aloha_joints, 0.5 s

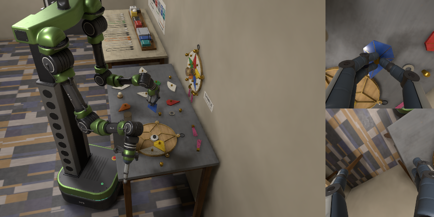R joints 20 18 101 -38 -101 -123, 520 -450 973, 0 0 -100, 0 100 0, 126, tips 0 -75 146, 12 74 147, -12 74 147. L joints -13 -3 114 -33 -87 -128, 475 195 897, 0 1 -100, 71 71 0, 1, tips 0 7 144, 12 -10 146, -12 -11 146. Torso joints 668. Base. Camera 839 -1263 2110, -15 75 -64, 97 23 4
[-0.221, -0.052, 1.989, -0.581, -1.524, -2.232, 0.01, 0.000, 0.007, 0.144, 0.012, -0.010, 0.146, -0.012, -0.011, 0.146, 0.346, 0.306, 1.771, -0.665, -1.757, -2.149, 1.00, 0.000, -0.075, 0.146, 0.012, 0.074, 0.147, -0.012, 0.074, 0.147, 0.668, 0.000, 0.000, 0.000]

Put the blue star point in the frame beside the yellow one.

[-0.475, 0.050, 1.881, -0.500, -1.433, -2.364, 0.00, 0.000, -0.004, 0.139, 0.012, -0.001, 0.142, -0.012, -0.001, 0.142, 0.346, 0.306, 1.771, -0.664, -1.757, -2.149, 1.00, 0.000, -0.075, 0.146, 0.012, 0.074, 0.147, -0.012, 0.074, 0.147, 0.668, 0.000, 0.000, 0.000]
